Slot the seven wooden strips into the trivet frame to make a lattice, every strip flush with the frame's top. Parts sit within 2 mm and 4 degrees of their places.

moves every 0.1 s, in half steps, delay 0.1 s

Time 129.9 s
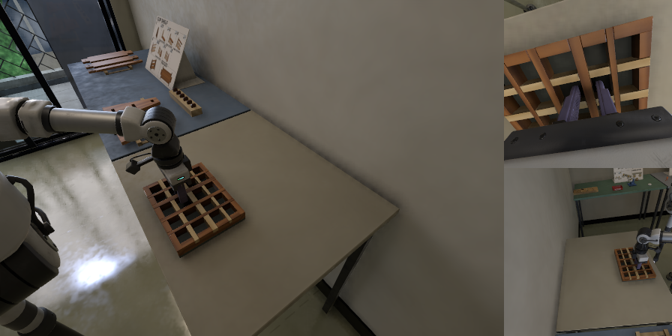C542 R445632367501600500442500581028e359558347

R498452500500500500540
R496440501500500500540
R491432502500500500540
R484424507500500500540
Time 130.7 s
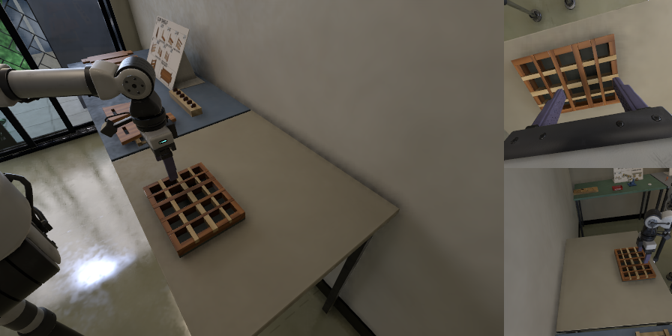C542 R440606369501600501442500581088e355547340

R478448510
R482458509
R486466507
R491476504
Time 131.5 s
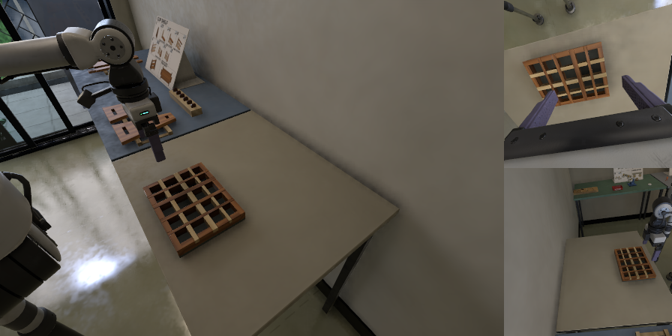C542 R435593371501600500442501581110e353542335

hold
hold
hold
hold
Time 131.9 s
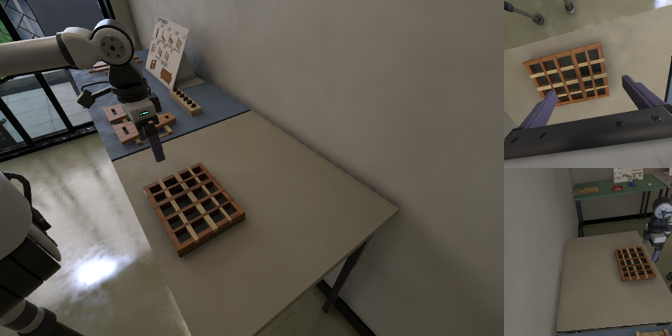C542 R435593371501600500442501581110e353542335

hold
hold
hold
hold
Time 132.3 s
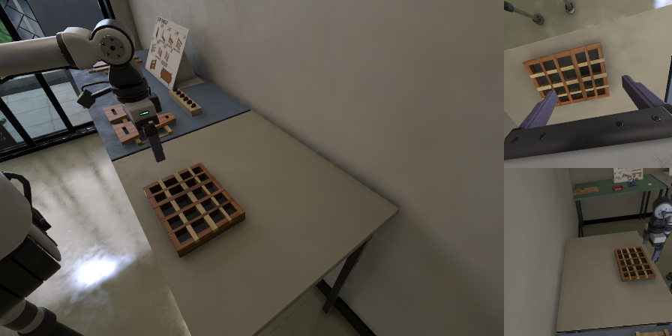C542 R435593371501600500442501581110e353542335

done
